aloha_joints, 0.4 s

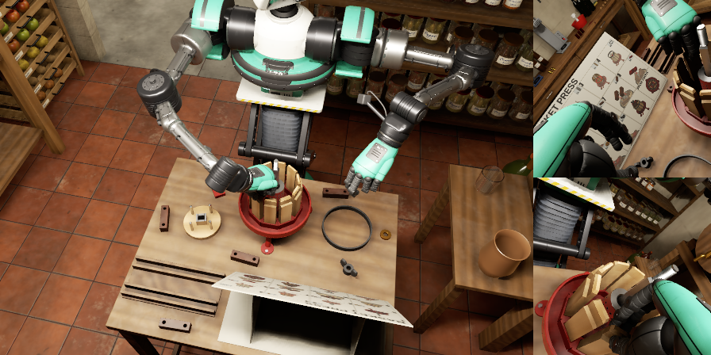R joints 88 15 -80 66 120 -95 -89, 453 22 197, -1 2 -100, -80 60 2, 3, tips 14 37 125, 24 54 125, 6 55 126, -10 43 56, -22 42 51. L joints 101 87 -83 124 94 -65 7, 424 271 275, 1 0 -100, -85 52 -1, 25, tips 15 -27 125, 24 -67 126, 6 -67 126, -10 -40 66, -22 -39 60. Torso joints 307. Base. Camera 1075 179 1146, -58 -12 -81, -21 98 0
[1.771, 1.525, -1.451, 2.169, 1.646, -1.131, 0.118, 0.26, 0.015, -0.027, 0.125, 0.024, -0.067, 0.126, 0.006, -0.067, 0.126, -0.010, -0.040, 0.066, -0.022, -0.039, 0.060, 1.537, 0.255, -1.403, 1.154, 2.096, -1.663, -1.556, 0.03, 0.014, 0.037, 0.125, 0.024, 0.054, 0.125, 0.006, 0.055, 0.126, -0.010, 0.043, 0.056, -0.022, 0.042, 0.051, 0.307, 0.000, 0.000, 0.000]

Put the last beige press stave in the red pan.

[1.648, 1.373, -1.522, 2.083, 1.592, -1.131, 0.015, 0.16, 0.015, -0.035, 0.123, 0.024, -0.062, 0.124, 0.006, -0.063, 0.124, -0.010, -0.040, 0.065, -0.022, -0.039, 0.059, 1.543, 0.257, -1.397, 1.154, 2.099, -1.671, -1.551, 0.08, 0.014, 0.034, 0.125, 0.024, 0.056, 0.125, 0.006, 0.057, 0.126, -0.010, 0.043, 0.056, -0.021, 0.041, 0.051, 0.307, 0.000, 0.000, 0.000]
